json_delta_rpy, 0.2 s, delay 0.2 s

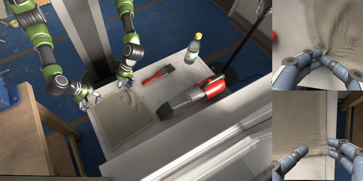R 441 -160 828, 17 1 -98, 9 -100 0, 35, tips 0 -26 145, 12 26 146, -12 26 146. L 415 58 797, 11 1 -99, 9 -100 0, 0, tips 0 13 144, 12 0 146, -12 0 145. Camera 866 -78 1633, -43 18 -89, 46 89 -5

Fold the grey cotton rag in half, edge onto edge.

{"right": {"position": {"x": -0.9, "y": 1.1, "z": -8.8}, "rotation": {"roll": 0.1, "pitch": 0.3, "yaw": 0.2}, "grip": 0.27, "thumb": {"thumb_x": 0.0, "thumb_y": -11.9, "thumb_z": 4.0}, "index": {"index_x": 0.0, "index_y": 7.7, "index_z": 2.2}, "middle": {"middle_x": 0.0, "middle_y": 7.7, "middle_z": 2.2}}}
